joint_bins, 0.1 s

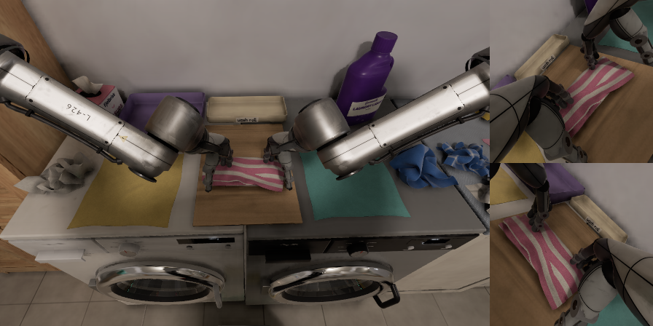R joints 97 54 -117 132 39 -49 103, 535 -87 57, -15 0 -99, 94 32 -14, 99, tips 9 -6 133, 25 109 136, 7 109 135, -11 110 132. L joints 100 53 -117 135 41 -51 106, 513 67 72, -17 0 -99, -93 32 16, 84, tips 10 -1 134, 25 -101 136, 6 -102 135, -11 -102 131. Torso joints 707. Base. Head 0 49. Camera 134 0 552, 66 0 -76, 0 -100 0

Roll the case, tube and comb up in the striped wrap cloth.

127 127 128 128 126 125 129 243 128 128 128 128 128 128 128 128 128 128 128 128 128 128 128 128 128 128 128 207 128 128 128 128 128 128 128 128 128 128 128 128 128 128 128 128 128 128
